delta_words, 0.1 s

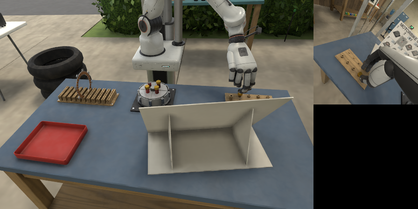R 346 571 788, 0 100 0, 11 0 -99, 21, tips 21 45 176, 34 88 178, 9 88 177, -14 57 94, -31 56 84. Base. Camera 636, -4 64 77, 100 7 0

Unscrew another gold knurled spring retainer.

R left 19 up 15 near 1 cw 12 close 1t500500500i500499500m500500500r500500500l501500500 B500500500
